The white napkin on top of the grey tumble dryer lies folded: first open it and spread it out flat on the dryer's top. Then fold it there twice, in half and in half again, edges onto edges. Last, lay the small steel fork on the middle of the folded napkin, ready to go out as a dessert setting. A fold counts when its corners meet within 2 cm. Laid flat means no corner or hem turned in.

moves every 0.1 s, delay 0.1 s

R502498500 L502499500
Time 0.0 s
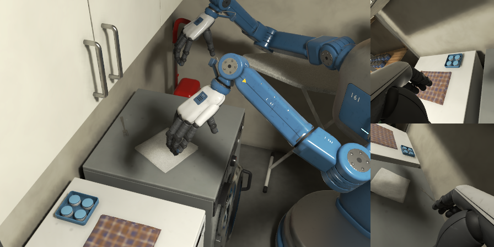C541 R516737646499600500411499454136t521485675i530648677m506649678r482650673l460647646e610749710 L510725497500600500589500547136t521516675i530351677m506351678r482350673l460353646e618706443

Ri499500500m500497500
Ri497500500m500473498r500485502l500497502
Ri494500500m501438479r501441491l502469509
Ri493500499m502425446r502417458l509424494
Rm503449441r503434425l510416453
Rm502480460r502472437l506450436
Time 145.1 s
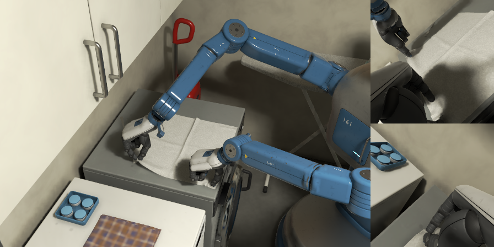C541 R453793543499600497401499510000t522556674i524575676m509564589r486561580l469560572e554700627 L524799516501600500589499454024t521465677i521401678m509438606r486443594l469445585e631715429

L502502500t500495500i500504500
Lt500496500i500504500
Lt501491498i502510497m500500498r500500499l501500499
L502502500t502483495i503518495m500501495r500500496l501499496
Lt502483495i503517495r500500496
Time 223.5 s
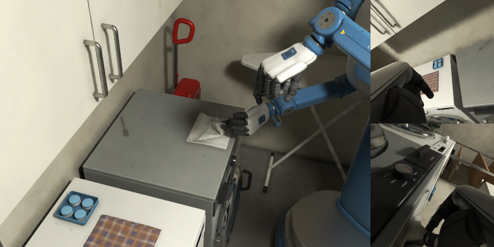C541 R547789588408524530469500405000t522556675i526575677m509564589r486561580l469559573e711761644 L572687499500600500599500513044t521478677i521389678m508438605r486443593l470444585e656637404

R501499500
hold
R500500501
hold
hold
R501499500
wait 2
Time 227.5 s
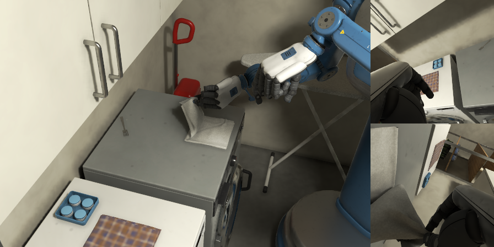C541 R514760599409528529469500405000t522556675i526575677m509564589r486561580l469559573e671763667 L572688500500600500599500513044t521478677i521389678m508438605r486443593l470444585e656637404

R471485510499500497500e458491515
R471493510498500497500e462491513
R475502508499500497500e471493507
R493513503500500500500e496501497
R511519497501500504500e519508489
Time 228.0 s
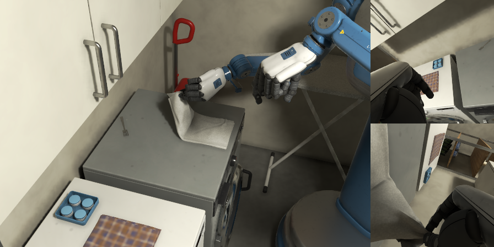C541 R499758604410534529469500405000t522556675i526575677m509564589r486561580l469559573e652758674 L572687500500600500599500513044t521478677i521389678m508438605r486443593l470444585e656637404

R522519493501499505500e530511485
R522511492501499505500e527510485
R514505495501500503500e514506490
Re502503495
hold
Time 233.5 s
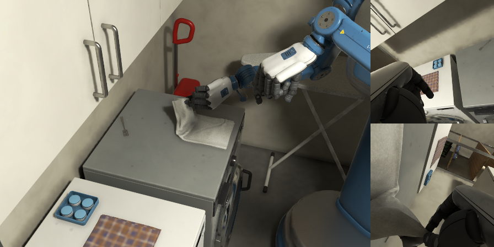C541 R507765601408527529470500405000t522556675i526575677m509564589r486561580l469559573e664762668 L572687500500600500599500513044t521478677i521389678m508438605r486443593l470444585e656637404

R525511492501500502500
R527513491501500503500
R527517492501500503500
R525518492501500503500
R522516493
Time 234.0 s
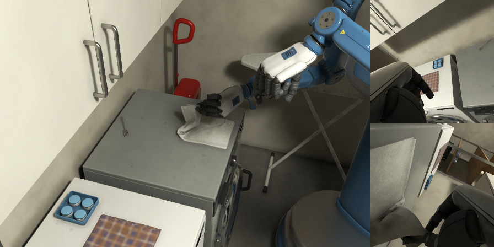C541 R520772597407523529470500405000t522556675i526575677m509564589r486561580l469559573e679764662 L572687500500600500599500513044t521478677i521389678m508438605r486443593l470444585e656637404

R518513494501501501500
R510507496
R504502499500500501500
hold
hold
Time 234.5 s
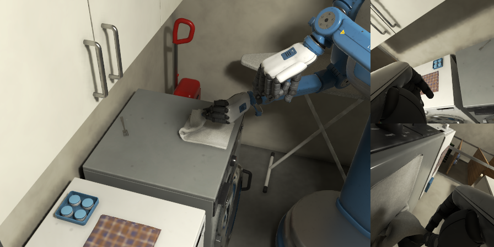C541 R526777595407521530470500405000t522556675i526575677m509564589r486561580l469559573e689765655 L572687499500600500599500513044t521478677i521389678m508438605r486443593l470444585e656637404

hold
hold
hold
hold
hold
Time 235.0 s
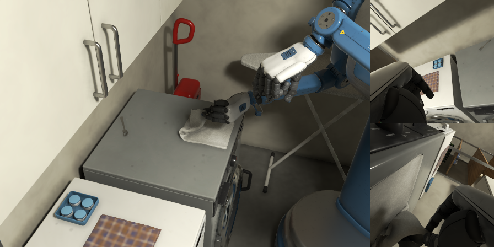C541 R525777595407521530470500405000t522556675i526575677m509564589r486561580l469559573e689765655 L572687500500600500599500513044t521478677i521389678m508438605r486443593l470444585e656637404

hold
hold
hold
hold
hold
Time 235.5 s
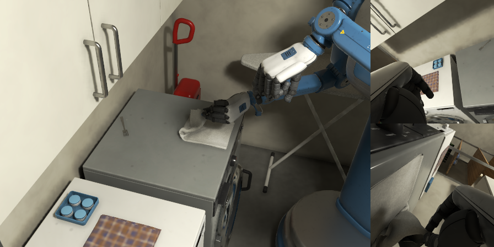C541 R525777595407521530470500405000t522556675i526575677m509564589r486561580l469559573e689765655 L572687500500600500599500513044t521478677i521389678m508438605r486443593l470444585e656637404

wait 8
R507500498
R514502496
R518504495501500501500
R518504495
R518506496500500502500
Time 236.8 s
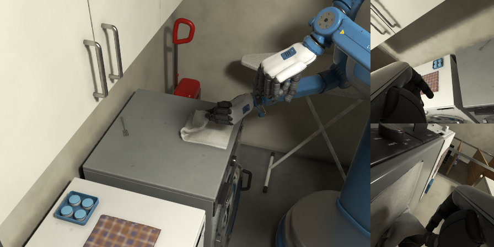C541 R530778593407520530470500405000t522556675i526575677m509564589r486561580l469559573e694765653 L572688500500600500599500513044t521478677i521389678m508438605r486443593l470444585e656637404

R517508496
R515508496501500501500
R512506497501500501500
R507503499
hold
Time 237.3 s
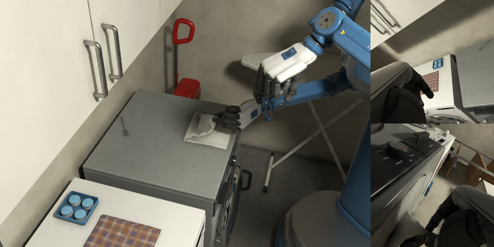C541 R538782591406518530470500405000t522556675i526575677m509564589r486561580l469559573e704763648 L572687499500600500599500513044t521478677i521389678m508438605r486443593l470444585e656637404

hold
R501499500
hold
hold
R503503499
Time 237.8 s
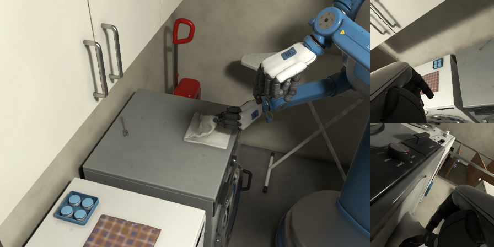C541 R538783591406518530470500405000t522556675i526575677m509564589r486561580l469559573e705763648 L572688499500600500599500513044t521478677i521389678m508438605r486443593l470444585e656637404

R504508499
R504510499499500501500
R504510499
R503509499
R503509499
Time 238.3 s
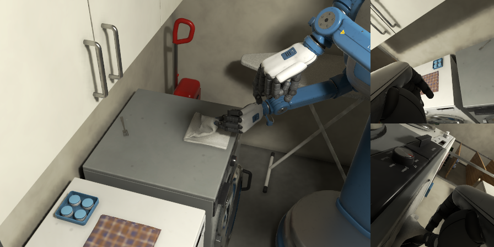C541 R540787590406517530470499405000t522556675i526575677m509564589r486561580l469559573e707763645 L572687499500600500599500513044t521478677i521389678m508438605r486443593l470444585e656637404

R502505499
hold
hold
hold
hold
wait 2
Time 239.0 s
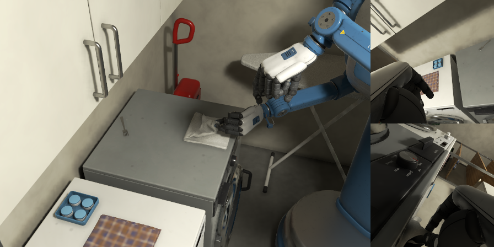C541 R540789590406517530470499405000t522556675i526575677m509564589r486561580l469559573e707763643 L572687499500600500599500513044t521478677i521389678m508438605r486443593l470444585e656637404

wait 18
R500496501 L495505511502504501500i500499500
R499493502 L488512523503509502500t500504500i500496500
R497492502 L482519532504513503500t500508500i500492500
R497492502 L478522539506516504500t500510500i500490500e482526509
R498492502501500500500 L474527547507519506500t500511500i500490500e479531512
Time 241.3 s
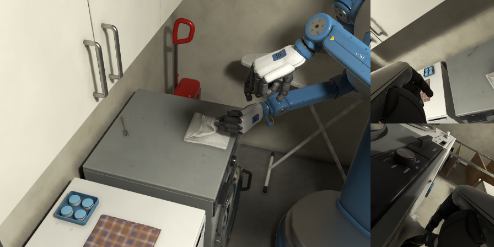C541 R539787590406518530470499405000t522556675i526575677m509564589r486561580l469559573e706763645 L566694510498600505600502498052t521484677i521383678m508438605r486443593l470444585e651643406

R498491502 L471530553508522508500t500511500i500490500e476539516
R498491502 L469532556508523509500t500511500i500490500e474545519
R498491501 L467533557508523510500t500509500i500491500e476545521
R498492501 L467534558509523512500e476544526
R499492501 L468534558509523513500e476542530
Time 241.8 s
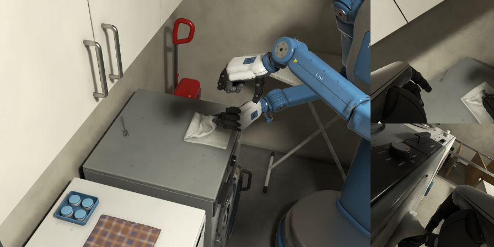C541 R538783591406517530470500405000t522556675i526575677m509564589r486561580l469559573e704763647 L548710540491598519589516458077t521501677i521366678m508438605r486443594l470444585e637660417

R500495501 L468534557508522513500e477539532
R501497500 L468532555507521514500e475533538
L473527546506517512500e479525535
L479521536506513510500e483513529
L482518530505511510500e486514527
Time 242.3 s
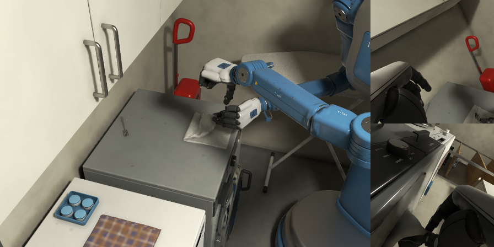C541 R537782592406518530470500405000t522556675i526575677m509564589r486561580l469559573e703763648 L531727570484593533562536430079t521502677i521365678m508438605r486443594l470444585e623675436

L481521532504510510500e487526532
L478528540503509508500
L476534546503508507500
L476538549502506506500e491548561
L478540547e492536563
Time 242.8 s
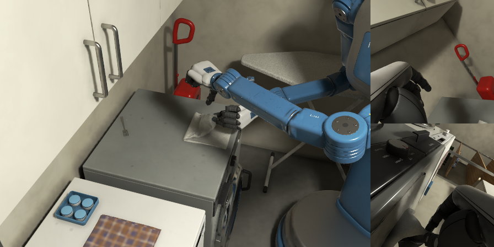C541 R537782592406517530470500405000t522556675i526575677m509564589r486561580l469559573e704763648 L519741591480588542542547422079t521502677i521365678m508438605r486443594l470444585e616691458

L481535542e496530559
L486531535e499525553
L489524526e501518544
L492517519e501512536
L496509510500499502500e501507521
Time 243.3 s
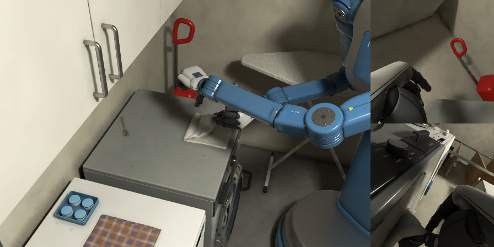C541 R537781592406517530470500405000t522556675i526575677m509564589r486561580l469559573e704763648 L510759611480588543540548422079t521502677i521365678m508438605r486443594l470444585e614706487

L500502504
hold
L502498499
hold
hold
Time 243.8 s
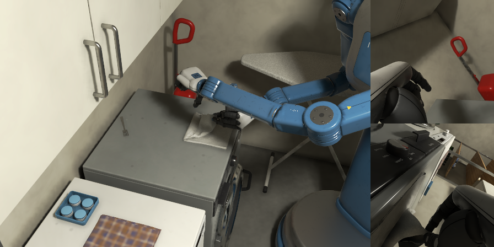C541 R537781592406517530470500405000t522556675i526575677m509564589r486561580l469559573e704763648 L509760613478588543540548422079t521502677i521365678m508438605r486443594l470444585e614707492

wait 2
L507488484499497498500
L514478467498494496500
L518472455497493495500e492450443
L521474453496493493500e496448448
R502499500500501500500 L523476454496492492500e505470453
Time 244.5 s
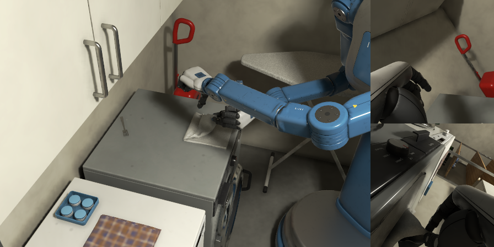C541 R537782592406517530470500405000t522556675i526575677m509564589r486561580l469559573e703763648 L512755604478589540547545424079t521502677i521365678m508438605r486443594l470444585e612694474

L525483457496491492500e513493456
L526487457496491493500e516497458
R498495501 L529490452496489492500
R494489502500500499500 L536494443495486490500
R489482503499500498500 L542498437495484490500
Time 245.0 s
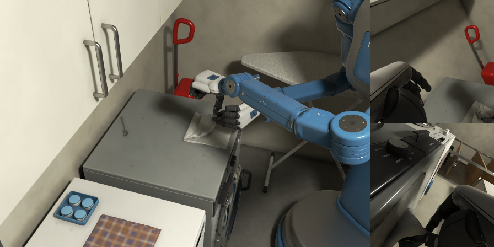C541 R537781592406518530469500405000t522556675i526575677m509564589r486561580l469559573e703763648 L523746578482594530564534431079t521502677i521365678m508438605r486443594l470444585e619685448

R485476504499500497500e472504516 L543499435495482490500e532498451
R481473505499500496500e465503519 L543500435494482490500e532493455
R477468507498500495500 L543500435493482491500e532490459
R474467508498500494500 L543500435493482491500e533489462
R473466508497500493500 L543500435492482491500e533487465
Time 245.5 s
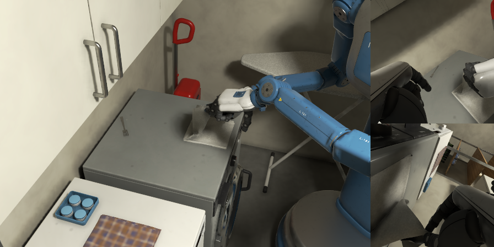C541 R527769595408524530469500405000t522556675i526575677m509564589r486561580l469559573e688764658 L547745540489598517589517459079t521502677i521365678m508438605r486443594l470444585e638685421

R470469510497501491500 L541500437492482492500e532486469
R467474511496500489500 L538500441492483493500e530487473
R464482512496500487500 L533500449493486494500e526490479
R461490513496500486500 L527500459494489495500e521491484
R460496513495500485500 L519500472495492496500e512493491
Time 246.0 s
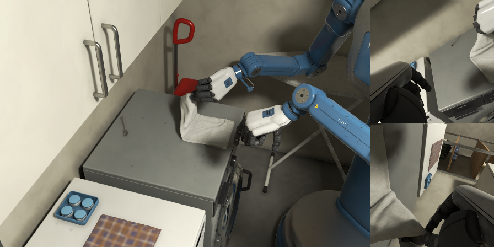C541 R510756601414542528469500405000t522556675i526575677m509564589r486561580l469559573e656759673 L567745507496600505599505489079t521502677i521365678m508438605r486443594l470444585e657681403

R461501514494500484500 L509500486e503494497
R463505514494500484500 Le497496501
R465509513494500483500
R468511512494500483500
R470513510494500483500
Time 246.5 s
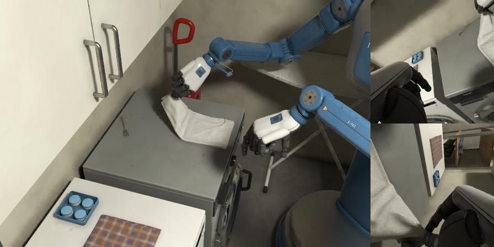C541 R489760608431569523469501405000t522556675i526575677m509564589r486561580l469559573e626747680 L572746500499600500600501496079t521502677i521365678m508438605r486443594l470444585e661679400

R473515509494500483500
R475517509494499484500
R478518508494499485500
R481518507494500486500
R486516505495500488500
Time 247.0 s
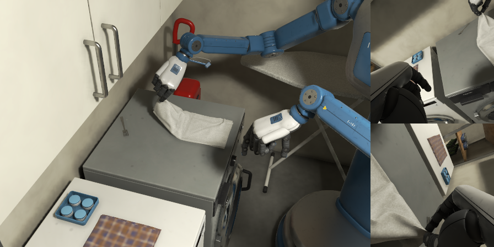C541 R476769613453587516469501405000t522556675i526575677m509564589r486561580l469559573e605738678 L572745500499600500600501496079t521502677i521365678m508438605r486443594l470444585e661679400

R490512503496500491500
R494507502497500494500
R498502501
hold
hold
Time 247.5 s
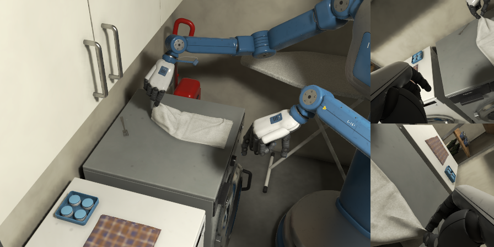C541 R470778615471595509470500405000t522555675i526575677m509564589r486561580l469559573e596735672 L572745500499600500600501496079t521502677i521365678m508438605r486443594l470444585e661679400

L502499500
hold
hold
L501499500
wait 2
R504502499501500501500 L502499500
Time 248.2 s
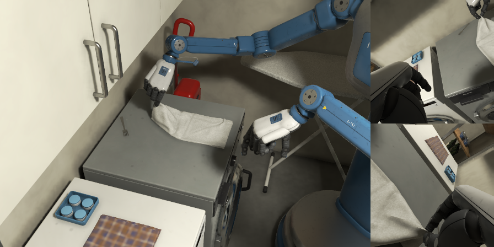C541 R470778615470595509470500405000t522555675i526575677m509564589r486561580l469559573e597735672 L572745500499600500600501496079t521502677i521365678m508438605r486443594l470444585e661679400

R505507498501500502500e504507495
R506509498501500503500
R506508498501500503500
R506508498501500503500
R505507498501500503500
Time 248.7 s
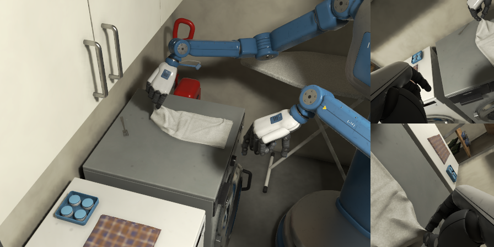C541 R471781614468594510470500405000t522555675i526575677m509564589r486561580l469559573e600738672 L572746500499600500600501496079t521502677i521365678m508438605r486443594l470444585e660679400

R504504499501500502500
hold
hold
hold
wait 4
R501500506499500497500
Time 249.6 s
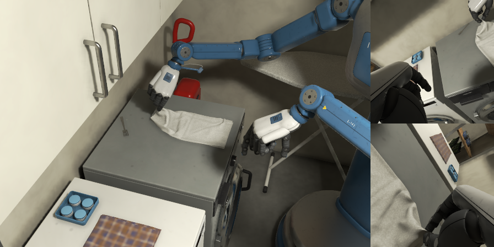C541 R472784614465593512470500405000t522555675i526575677m509564589r486561580l469559573e602740673 L572746500499600500600501496079t521502677i521365678m508438605r486443594l470444585e660679400

R501503512498500494500
R500505515497500493500
R499507515497500492500
R497508515497500491500
R495508514497500490500
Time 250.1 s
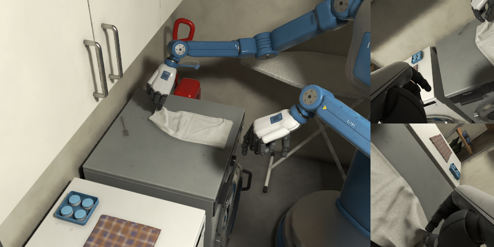C541 R472787620474596508470500405000t522555675i526575677m509564589r486561580l469559573e599737673 L572745500499600500600501496079t521502677i521365678m508438605r486443594l470444585e660679400

R494508511497500490500
R494507508498500491500
R497504504499500495500
hold
R503498500
